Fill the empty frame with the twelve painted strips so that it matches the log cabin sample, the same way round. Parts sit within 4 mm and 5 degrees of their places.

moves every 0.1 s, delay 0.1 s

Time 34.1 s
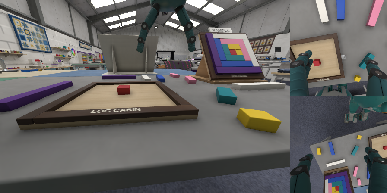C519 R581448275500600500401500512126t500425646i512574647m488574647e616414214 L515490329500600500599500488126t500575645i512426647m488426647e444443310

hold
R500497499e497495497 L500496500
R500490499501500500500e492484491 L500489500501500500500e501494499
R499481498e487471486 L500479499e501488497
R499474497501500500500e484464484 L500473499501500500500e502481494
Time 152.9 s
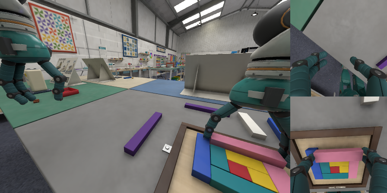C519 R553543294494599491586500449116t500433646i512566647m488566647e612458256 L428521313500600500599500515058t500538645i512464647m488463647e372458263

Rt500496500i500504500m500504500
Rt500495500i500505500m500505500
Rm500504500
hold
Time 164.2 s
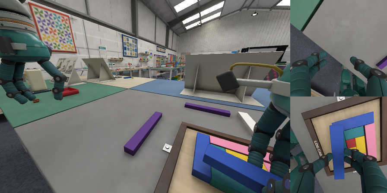C519 R537534271499600500565501576025t500478645i512519646m488519647e609454258 L428520313500600500599500515058t500538645i512464647m488463647e372457263

R491508494500488500500
R495509497500493500500
R499508500500496500500e497502502
R500506501m500490497
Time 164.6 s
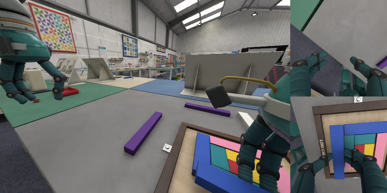C519 R534538268500600500552500585025t500478645i512519646m488519647e605457263 L428520313500600500599500515058t500538645i512464647m488463647e372457263

R500503500
hold
hold
hold
R499501501500499500500
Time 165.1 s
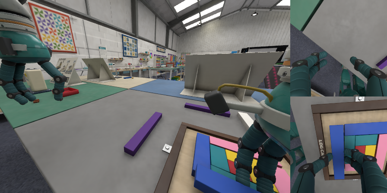C519 R534540268500600500552500586025t500478645i512519646m488519647e605457263 L428521313500600500599500515058t500538645i512464647m488463647e372458263

R499502503
R499504503
R499504502
R499505500
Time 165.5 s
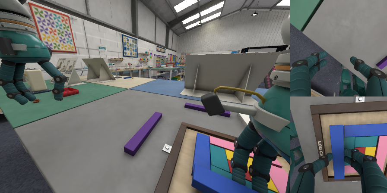C519 R533541269500600500551501586025t500478645i512519646m488519647e604458263 L428521313500600500599500515058t500538645i512464647m488463647e372458263

R500505500
hold
R500501500
hold
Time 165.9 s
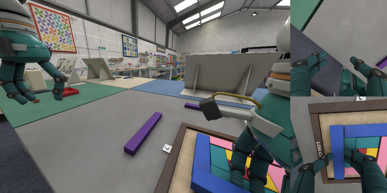C519 R533542269500600500551500586025t500478645i512519646m488519647e604460264 L428521313500600500599500515058t500538645i512464647m488463647e372458263

hold
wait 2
R500499500
R501499500
R501500501
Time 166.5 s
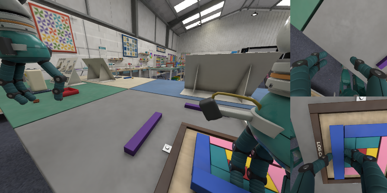C519 R533542269500600500551500586025t500478645i512519646m488519647e604460264 L428521313500600500599500515058t500538645i512464647m488463647e372458263

R501500501
hold
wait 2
Rt500509497i500495498m500492498
Rt500507498i500496499m500494499
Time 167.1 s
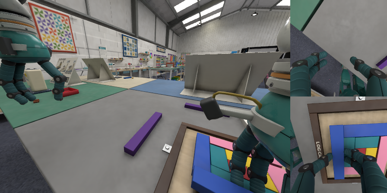C519 R534542270500600500551501586025t500478645i512519646m488519647e604459263 L428521313500600500599500515058t500538645i512464647m488463647e372458263

Rt500506498i500497499m500495499
Rt500505499m500495499
Rt500504499i500498500m500496499
Rt500503499m500497499
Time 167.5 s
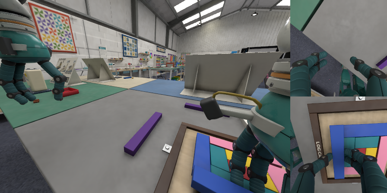C519 R534542270500600500551501586026t500478645i512520646m488520648e604459263 L428521313500600500599500515058t500538645i512464647m488463647e372458263

Rt500501500i500499500m500499500
Rt500499500i500501500m500501500
Rt500498500i500502500m500502500
Rt500497500i500504500m500504500
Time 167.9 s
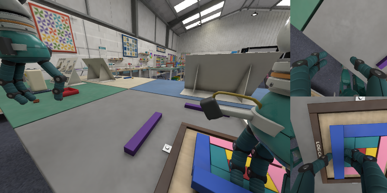C519 R534542270500600500551500586027t500476646i512521647m488520648e604459263 L428521313500600500599500515058t500538645i512464647m488463647e372458263

Rt500496500i500505500m500505500
Rt500495500i500506500m500508500
Rm500506499
Ri500503500
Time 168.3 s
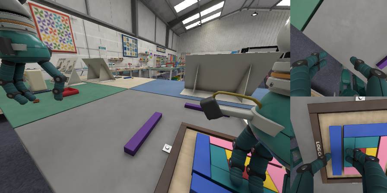C519 R534542270500600500551500586036t500472646i512526647m488526648e604459263 L428521313500600500599500515058t500538645i512464647m488463647e372458263

hold
hold
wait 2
R500497501
R500494501
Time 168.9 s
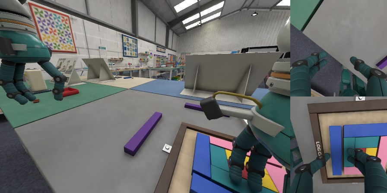C519 R534542270500600500551501586042t500470646i512528647m488529647e604459263 L428521313500600500599500515058t500538645i512464647m488463647e372458263

R500492500
R500491500
R500491500
R500493499
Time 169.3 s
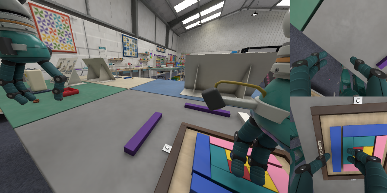C519 R534538270500600500551500586042t500470646i512528647m488529647e605457263 L428521313500600500599500515058t500538645i512464647m488463647e372458263

R500496500
hold
hold
hold
R502499499t500494500i500507500m500506500
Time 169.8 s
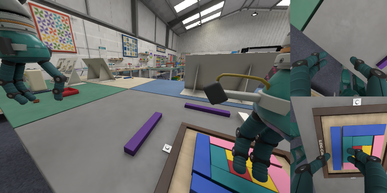C519 R534537270500600500551500586042t500470646i512528647m488529647e605456262 L428521313500600500599500515058t500538645i512464647m488463647e372458263

R505498498
R509495497m500505500
R513493497
R519493495500499500500i500501500
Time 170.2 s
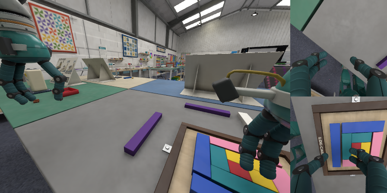C519 R537535269500600500551501586053t500465646i512535647m488535647e607455260 L428521313500600500599500515058t500538645i512464647m488463647e372458263

R526494493
R532495492e525491468
R534496491
R525498493
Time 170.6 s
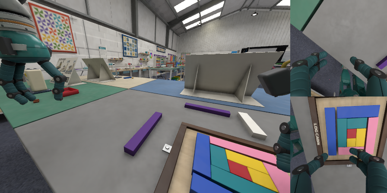C519 R549533266499600500550500587053t500464646i512535647m488535647e616452249 L428521313500600500599499515058t500538645i512464647m488463647e372458263

R514499496
R508500498
R508500498
R509499498
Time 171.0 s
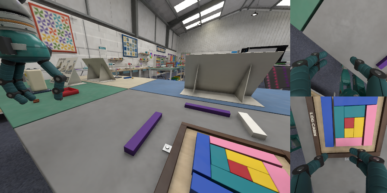C519 R555532264499600500550501587053t500464646i512535647m488535647e622451240 L428520313500600500599499515058t500538645i512464647m488463647e372458263

R509499498
R508500498
R507500498e501490492
R507500498500499500500e494473494
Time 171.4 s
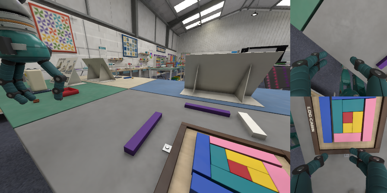C519 R559532263499600500550501586053t500464646i512535647m488535647e624451236 L428520313500600500599500515058t500538645i512464647m488463647e372458263

R510499498e490462492
R519499496e493464483
R528499493500501500500e503479471
R534500490
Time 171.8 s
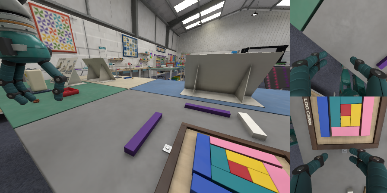C519 R566532262499600500549500587053t500464646i512535647m488535647e622437231 L428521313500600500599499515058t500538645i512464647m488463647e372458263

R539501489e523523450
R543500488
R544500487
R543499487500499499500e507517448
